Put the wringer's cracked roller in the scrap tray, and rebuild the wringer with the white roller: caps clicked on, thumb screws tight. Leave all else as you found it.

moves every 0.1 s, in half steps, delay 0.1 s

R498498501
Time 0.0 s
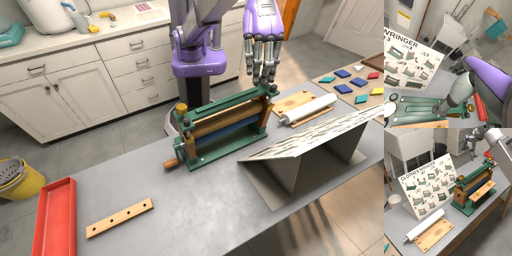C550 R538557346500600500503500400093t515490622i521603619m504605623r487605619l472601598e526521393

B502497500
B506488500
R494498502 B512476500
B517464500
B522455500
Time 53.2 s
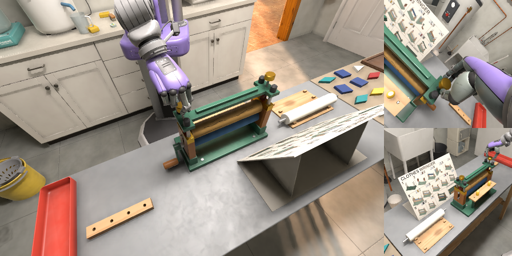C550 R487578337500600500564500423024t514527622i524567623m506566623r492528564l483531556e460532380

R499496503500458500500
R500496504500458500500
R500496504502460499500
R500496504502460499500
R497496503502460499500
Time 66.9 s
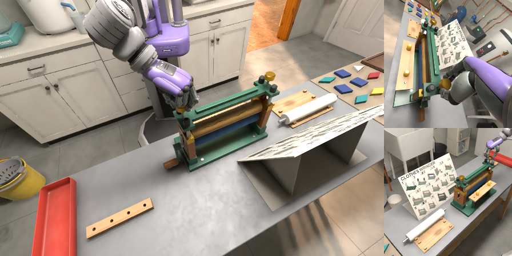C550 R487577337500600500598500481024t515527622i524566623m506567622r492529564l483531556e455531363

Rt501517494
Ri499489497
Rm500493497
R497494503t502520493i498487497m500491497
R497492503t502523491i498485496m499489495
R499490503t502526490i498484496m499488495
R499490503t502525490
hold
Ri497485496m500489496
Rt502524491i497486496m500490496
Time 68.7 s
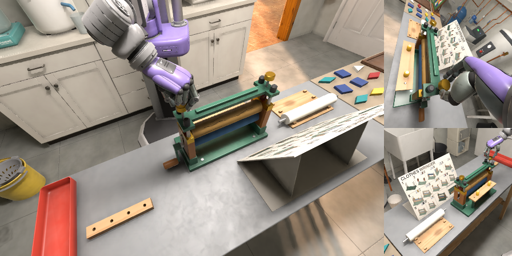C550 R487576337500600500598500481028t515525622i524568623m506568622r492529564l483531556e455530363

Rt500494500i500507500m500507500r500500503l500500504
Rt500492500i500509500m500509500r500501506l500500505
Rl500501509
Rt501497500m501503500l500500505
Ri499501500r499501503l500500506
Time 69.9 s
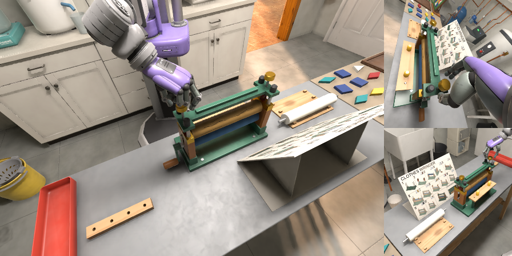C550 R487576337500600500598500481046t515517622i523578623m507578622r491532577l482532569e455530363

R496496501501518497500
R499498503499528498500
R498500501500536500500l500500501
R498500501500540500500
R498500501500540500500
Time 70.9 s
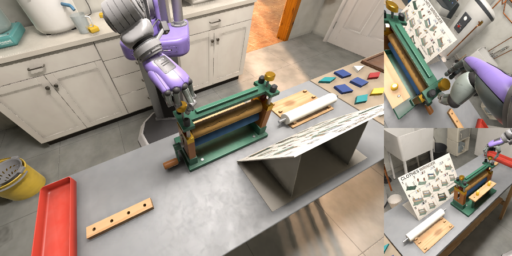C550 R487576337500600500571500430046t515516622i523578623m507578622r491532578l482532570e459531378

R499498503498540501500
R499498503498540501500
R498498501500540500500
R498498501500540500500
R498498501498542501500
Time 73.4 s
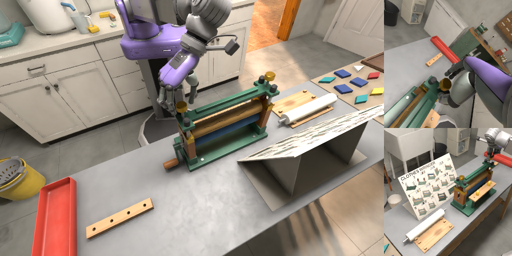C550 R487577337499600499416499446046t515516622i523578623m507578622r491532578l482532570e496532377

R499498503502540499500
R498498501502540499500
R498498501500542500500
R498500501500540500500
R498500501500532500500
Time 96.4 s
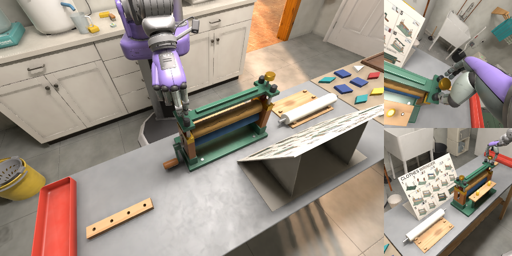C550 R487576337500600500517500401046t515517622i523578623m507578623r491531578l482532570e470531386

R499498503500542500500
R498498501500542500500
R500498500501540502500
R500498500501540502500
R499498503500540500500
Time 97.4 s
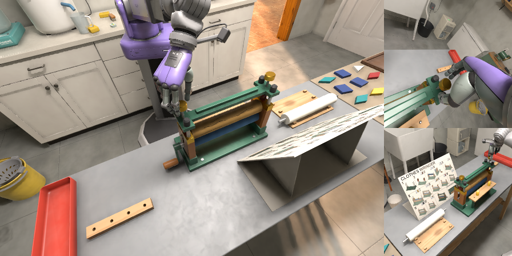C550 R488576337500600500447500416046t515517622i523578623m507578623r491531579l482532570e487531384

R498500501500540500500
R498498501501540502500
R498498501501540502500
R498498501500540500500
R498498501500540500500
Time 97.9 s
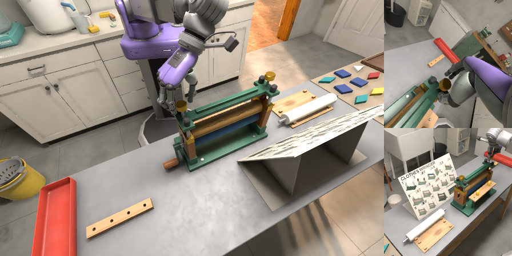C550 R487576337500600500420500440046t515517622i523578623m507578623r491531579l482532570e495531378

R496498501500540500500
R498498501502540499500
R498498501502540499500
R498498501500540500500
R496500501500540500500
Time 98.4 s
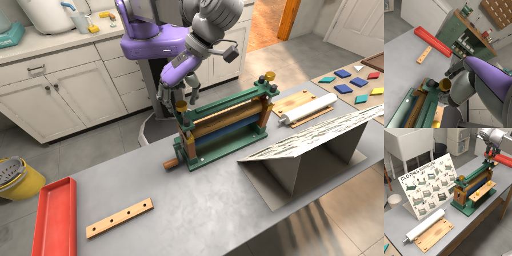C550 R487576337500600500404500473046t515517622i523578623m507578623r491531579l482532570e500530369

R496500501500532500500
R498498501502524499500
R498498501502512499500
hold
hold
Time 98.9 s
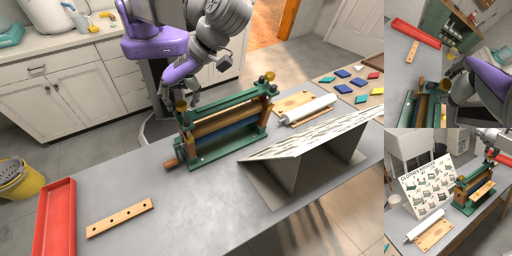C550 R487577337500600500400500498046t515517622i523578623m507578623r491531579l482532570e502530362

hold
Rt500503500i500497500m500496500
Rt500507500i500493500m500492500
Rt500509500i500490500m500490500
Rt500510500i500494500m500494500
Rt500503500i500495500m500495500
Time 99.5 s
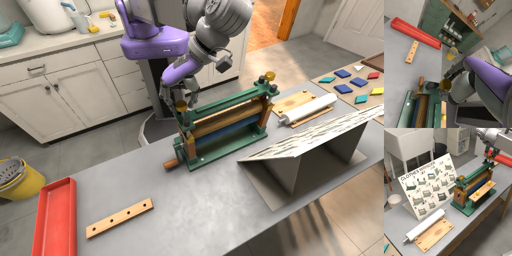C550 R487577337500600501400500498030t515524622i523570623m507569623r491531579l482532570e502530362

Rt501508497i500495499m500495498r500500499
Rt503527489i499486497m499485494r501499496l501500498
Rt506541478i497479493m499478489l502499496
Rr500499496
Rt505539480i497479493m498478490r500499496l501499496
Rt505536482i498481494m497479491r500499496l501499496
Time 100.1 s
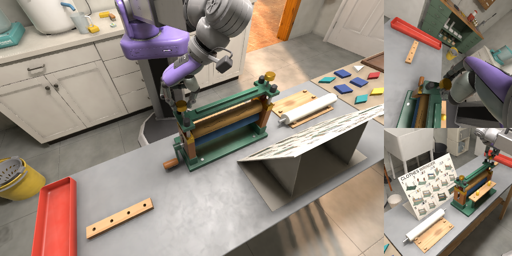C550 R487577337500600501400500498024t515527621i523566623m508567623r492530575l483531566e502530362

Rt504530487i499485496m498483493r500499496l501500496
Rt503521492i499489498m500488496r500499496l501500496
R497498503500496500500t502515495i499492498m500491497r500499496l501500496
R497498503500488500500t501513496i499493499m501492498r500499496
R499498503500478500500t500512497i499494499m501494498r500499496l500500498
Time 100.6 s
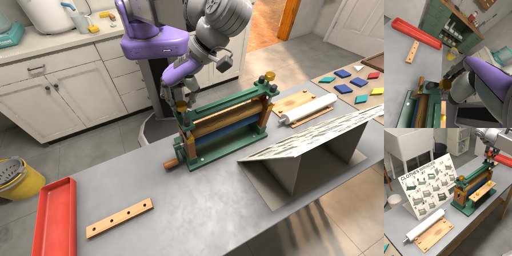C550 R487577337500600501400500494025t516526622i523566623m506566623r492529568l484530559e502530364

R498498501500468500500r500500496
R498498501500462500500t500515496m500493498l500501499
R498498501498460501500i499493498m500492497r500500497
R498498501498458501500t500516495r500500497
R499498503499458498500
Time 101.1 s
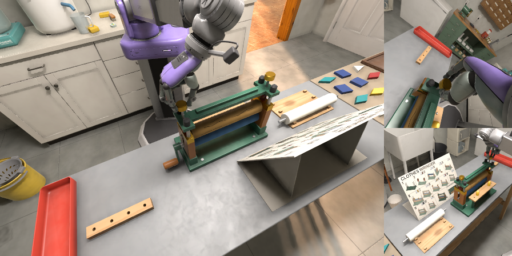C550 R487577337499600501406500466025t516526622i523566623m506566623r492528565l483531556e500531370

R499498503499458498500t500518495i499492499m499491497
R499496503500460500500t500520493i499490498m499490496
R499496503498460501500t501524491i499488497m499487495
R498498501499460498500t501524491i499487497
R499498503499460498500t501525490m500486494
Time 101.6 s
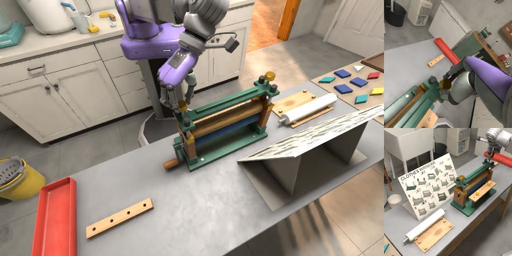C550 R487577337499600500425500434024t515527622i524566623m505566623r492528564l483531556e494531378

R499498503500460500500t501524491
R497498503500458500500t501523492i498488497m500487495
R497496503499458498500t501521493i498489497m500488495
R497496503499460498500t501519494m500489496
R496496501499460498500t501518494i498490498m500490496
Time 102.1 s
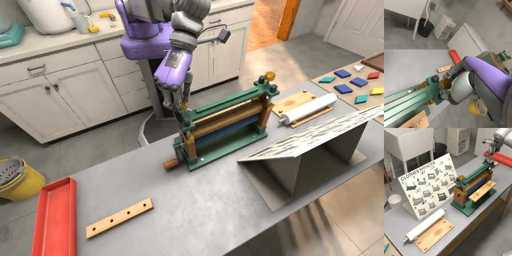C550 R487576337499600500453500412024t515527622i524566623m506566623r492528564l483531556e486531384

R496496501500460500500i498491498
R497496503500460500500
R497496503499458498500t500518494
R497496503499458498500
R497496503499460498500t500519494i499489498m500489496
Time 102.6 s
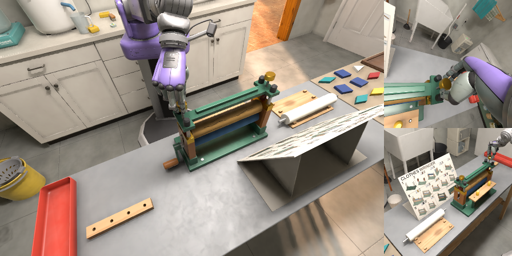C550 R487576337499600500488500401024t515527622i524567623m506567623r492528564l483531556e478531387

R497496503500460500500t501520493i498489497
R497496503500460500500
R496496501499460498500t501519494i498489497
R496496501501460497500t501519493
R496496501502460499500t501522492i499488497m500487495
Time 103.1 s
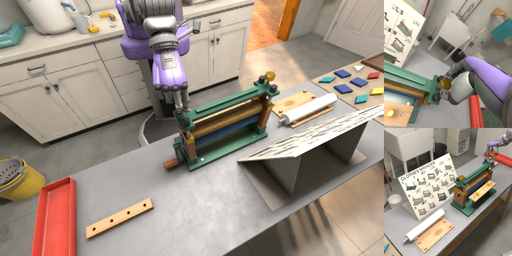C550 R487576337499600500524500403024t515527622i523566623m506567623r492528564l483531556e469531387

R496496501500458500500i498487497
R496496501499458498500t501523492
R497496503499460498500
R498496501502460499500
R498496501502458499500t501521492i498488497
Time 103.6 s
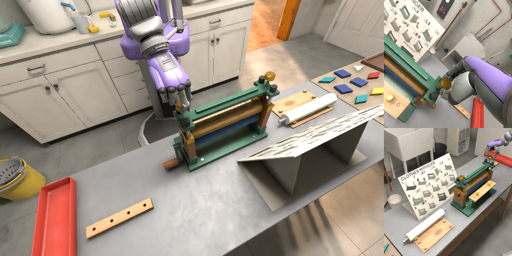C550 R487576337500600499557500418024t515527622i524566623m507567623r492528564l483531556e462531382

R498496501502458499500
R497496503500460500500t501520493i499489497m499488495
R497496503500460500500m499489496
R499494503500458500500
R498494501502458499500t501521492m500488495
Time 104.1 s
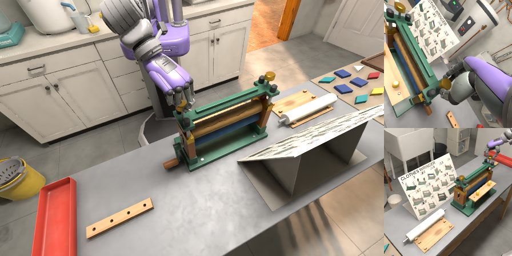C550 R487576337499600499583500444024t515527622i524566623m506566623r492528564l483531556e458531375

R498494501502460499500t501523492i498488497m500487495
R498496501502460499500
R497496503500464500500t502524491
R497496503499472498500t502523491
R497494503499482498500
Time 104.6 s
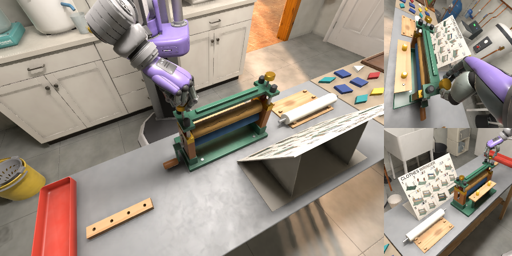C550 R487576337500600499597500478024t515527622i524566623m507566623r492528564l483531556e455530364

R498494501502492499500
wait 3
Rt501511497i499494499m500494498r500500499
Rt501500500i500499500m500499500r500500501l499500500
Rt500499500i500501500m500501500r499500500l500500499
R497496503r500500499l501500500
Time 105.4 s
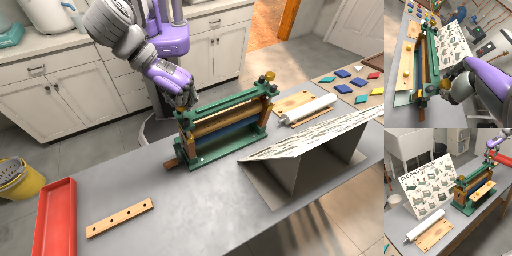C550 R487576337500600500598500481026t515526622i524567623m507567623r492528565l483531556e455530363

Rt500500499i500501500m500501500r500500499l501500500
Ri500501500m500501500
Rt500496500i500505500m500505500r500500501l500500501
Rt500493500i500509500m500510499r500501505l500500506
Rt500493500r500501505l499500510
Rt500496500l499500506
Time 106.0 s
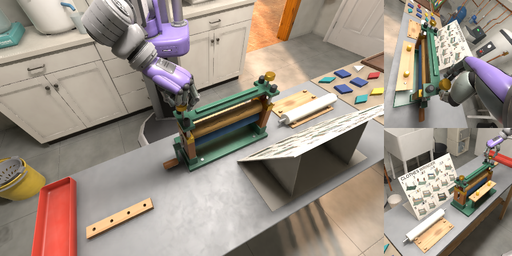C550 R487576337500600500598500481037t515521622i524573623m507574623r492529566l483531558e455530363

Rm500501500r499502505l500501507
Ri499501500r499502505l500501506
Rr499502504
Rr500501503l500501504
Rr500500502l500501502
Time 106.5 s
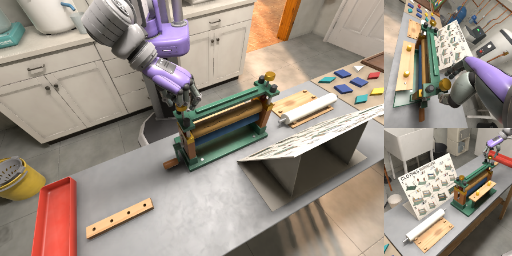C550 R487576337500600500598500481046t515517622i523578623m507578623r491532576l482532568e455530363

hold
Rl501500501
R498498501498504501500
R498498501498512501500
R499498503500522500500
R497498503500532500500
R497498503500538500500
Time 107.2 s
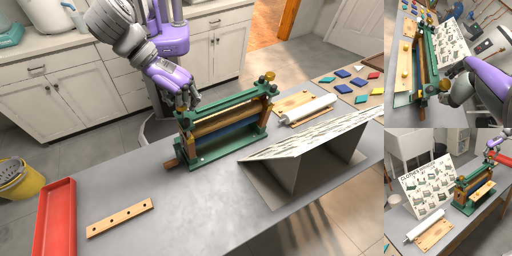C550 R487576337500600500596500473046t515517622i523578623m507578623r491531578l482532570e455530365

R496498501500540500500
R498498501500540500500
R499498503498542501500
R499498503498542501500
R499498503498540501500
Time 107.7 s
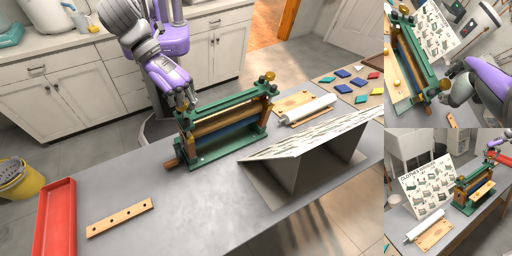C550 R487576337499600500581501441046t515517622i523578623m507578623r491531578l482532570e457530374

R498498501498540501500
R498498501499540498500
R499498503500540500500
R499498503500540500500
R499498503498540501500
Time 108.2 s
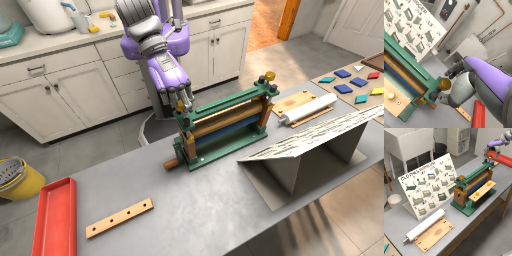C550 R487576337500600501554501416046t515517622i523578623m507578623r491531578l482532570e462531382

R498500501498542501500
R498500501500542500500
R498498501500540500500
R498496501500540500500
R499498503498540501500
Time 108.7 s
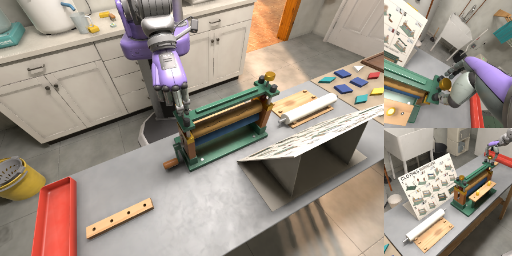C550 R487576337500600500517500402046t515517622i523578623m507578623r491531578l482532570e471531387

R499498503501540502500
R498498501501540502500
R497498499500542500500
R498498501500542500500
R499498503500540500500
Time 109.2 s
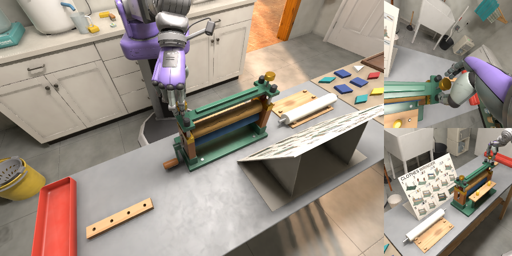C550 R487576337500600500484500401046t515517622i523578623m507578623r491531578l482532570e478531387

R498498501500540500500
R498498501500540500500
R499498503501540502500
R499500503501540502500
R498500501500540500500
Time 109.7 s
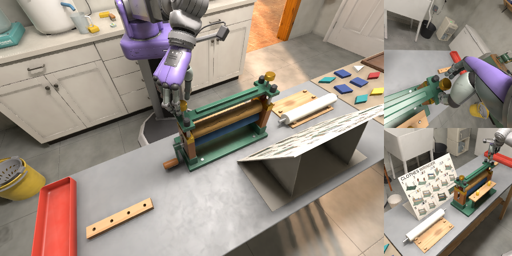C550 R488576337500600500450500413046t515517622i523578623m507578623r491531578l482532570e486530384

R498500501500540500500
R496500501500540500500
R498500501501540502500
R498498501501542502500
R498498501502542499500
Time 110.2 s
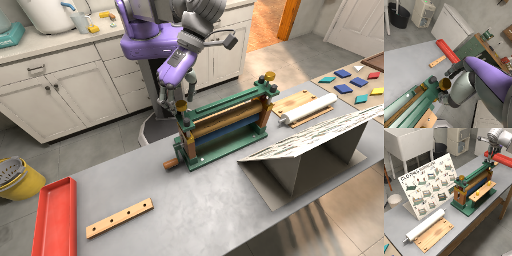C550 R487576337500600500422500437046t515517622i523578623m507578623r491531578l482532570e494531379

R498498501502540499500
R498498501500540500500
R498498501500540500500
R497500499500540500500
R497500499500540500500
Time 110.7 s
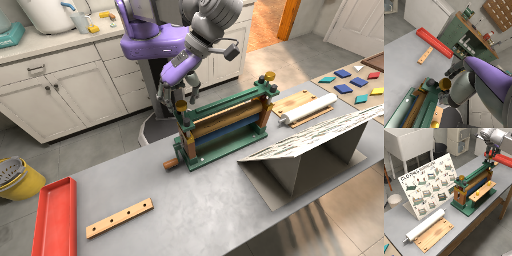C550 R488576337500600500405500470046t515517622i523578623m507578623r491531578l482532570e500530370

R498498501500536500500
R499498503502528499500
R499498503502518499500
hold
hold
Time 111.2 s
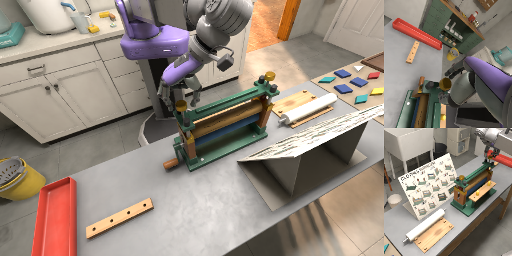C550 R488576337500600500400500498046t515517622i523578623m507578623r491531578l482532570e502530363

Rt500501500i500498500m500499500
Rt500504500i500495500m500495500
Rt500508500i500492500m500492500
Rt500510500i500490500m500490500
Rt500509500i500495500m500495500
Rt500502500i500497500m500495500
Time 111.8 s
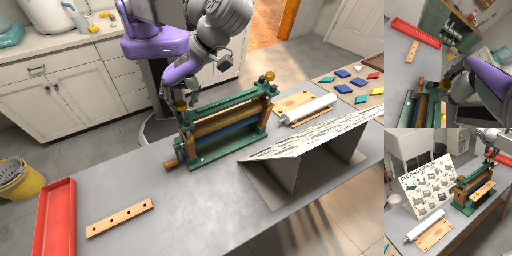C550 R488576337500600501400500498031t515524622i523570623m507570623r491531578l482532570e502530363

Rt501506498i500494499m500496499
Rt503525490i498484496m499486495r500499496l501500497
Rt506540479i497476492m499479490l501499496
Ri497476492m499479490r500499496l502499496
Rt505538480r500499496l502500496
Rt505536482i496478493m498480491r500499496l502500496
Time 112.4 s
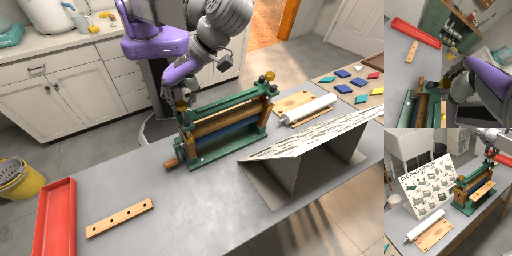C550 R488576337500600501400500498023t515528621i525566623m507567622r492530574l483531566e502530363

Rt504532486i496480495m498483493r500499496l501499496
Rt503526490i497484496m499486495r500499496l500499496
R496498501500492500500t503521492i498486497m500488496r500499496l500500496
R496498501500482500500t502517494i498488497m500491496r500499496
R496500501500472500500t502513496i498491498m500493498r500500496l500500498
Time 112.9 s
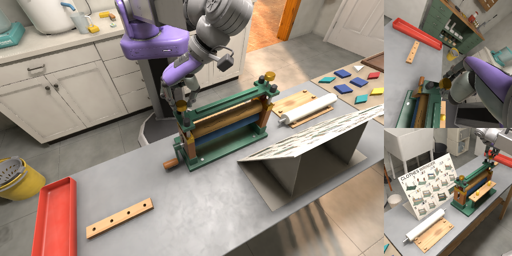C550 R488576337500600501400500492024t515527622i524567623m506567623r492529568l483531559e502530364

R498500501500464500500t501512497i499492498m500494498r500500496l500500498
R498498501500460500500t501516495i499491498m500493498
R498498501500460500500t502521493i498488497m499491496r500500497
R499498503498458501500t502525491i498486497m499488496
R499498503497458499500t502527490i498485496m499488495
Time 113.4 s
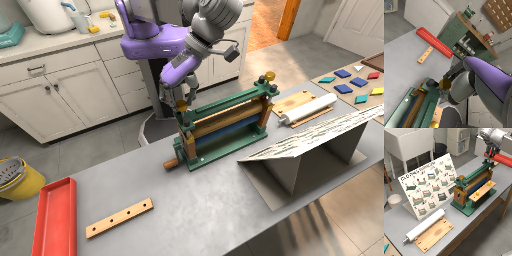C550 R487576337500600501409500458024t516527622i524566623m506566622r492529564l483531556e498530373

R499496503499460498500t502528489i498483496m500487495
R498496501500460500500t502523491i498485496m500488495
R498496501500458500500t501518494i498488497m500491497
R499496503500460500500t501519494
R497496503499460498500t501520493i498487497
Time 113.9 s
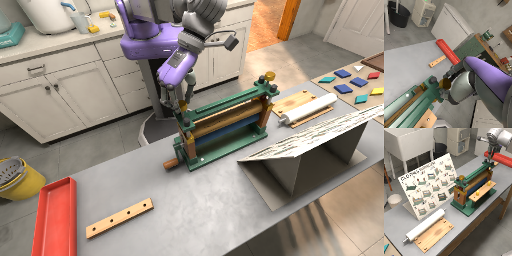C550 R487576337500600501427500431024t515527622i524567623m506566623r492529564l483531556e493530379

R497496503499460498500m500490496
R497496503499460498500t501519493
R499496503498458501500t501518494i497487497
R499496503498458501500t501517494i497488497
R499496503499460498500m500491497
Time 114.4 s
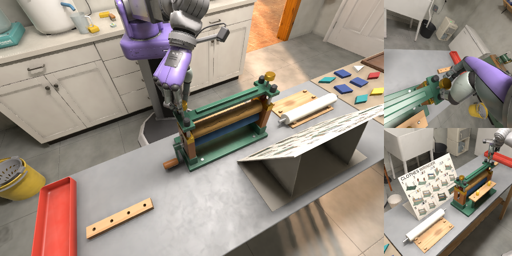C550 R487576337499600500457500410024t515527622i524567623m506567623r492529564l483531556e486531385

R497496503501460497500
R499494503499460498500t501519494i498487497m500490496
R499494503499460498500t502520493i498486497m500489496
R499494503500460500500t502521493
R496494501500460500500
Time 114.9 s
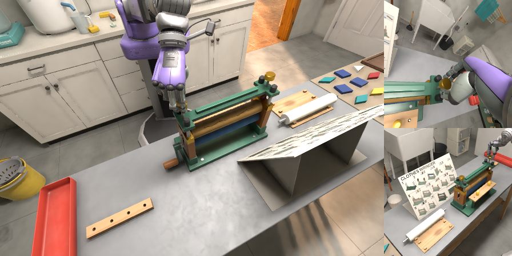C550 R487576337499600500492500400024t515527622i523567623m506567623r492529564l483531556e477531387

R496494501499458498500t502520493
R497494503499458498500
R497494503499460498500t501518494i499488497m500491497
R497494503500460500500
R497494503500460500500t501517495
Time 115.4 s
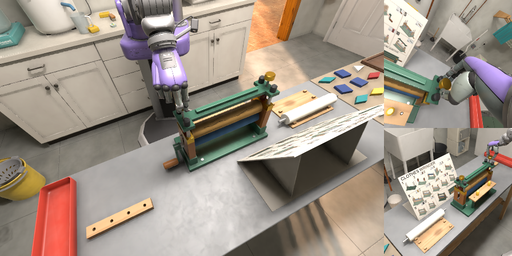C550 R487576337499600500528500404024t515527622i524567623m506566623r492529564l483531556e469531386

R499494503500460500500
R497496503501460497500t502518494
R497496503501460497500
R497496503500458500500
R497496503500458500500
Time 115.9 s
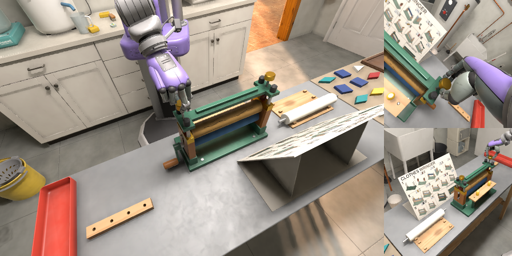C550 R487576337499600500560500420024t515527622i524566623m506566623r492529564l483531556e462531381

R497496503500460500500
R497494503500460500500
R496496501502460499500t502520493
R498496501502460499500
R499498498500460500500
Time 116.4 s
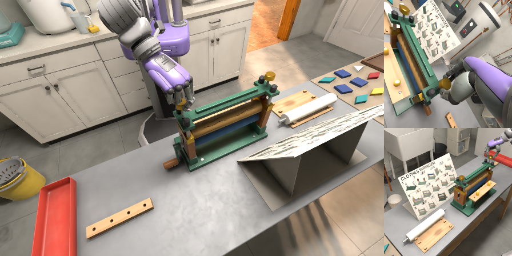C550 R487575337499600500585500447024t515527622i524566623m506566623r492529564l483531556e457530374

R497498499500458500500
R496498501502460499500
R497498503502468499500
R499498503500478500500
R498496501500488500500t502516495i498489498m500492497
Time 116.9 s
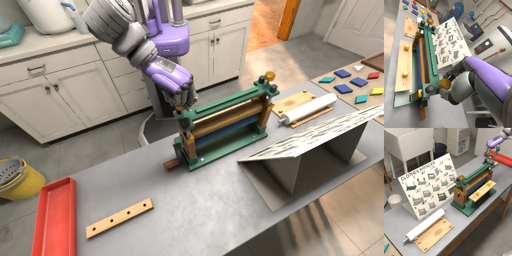C550 R487575337499600499598501479024t515527622i524566623m506566623r492529564l483531556e455530364

Rt502513496i498491498m500493497
hold
Rm500494498
Rt502515495
R499488503t502517495i498490498m500493498
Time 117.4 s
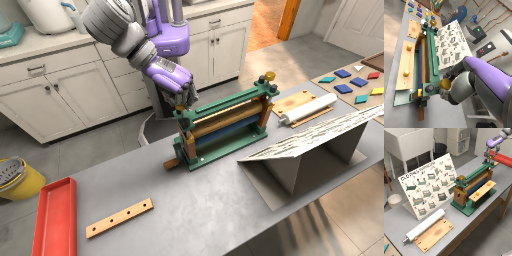C550 R487575337499600500598501481025t515526622i524566623m507566623r492529564l483531556e455530363

R499476503
R496466500t502518495i498489498m500492497
R490460491500502500500t502517495
R471468475499508498500t502518494i498488497
R451482457501514497500t502519494m499491497
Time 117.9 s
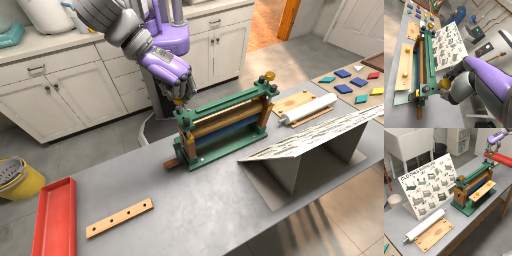C550 R486569335499600500598501480025t515526622i524566623m507566623r492529564l483531556e455525362

R435494443501520497500i498488497
R431498438500522500500t502520493
R430504439500522500500
R430510439500522500500
R434522440500522500500
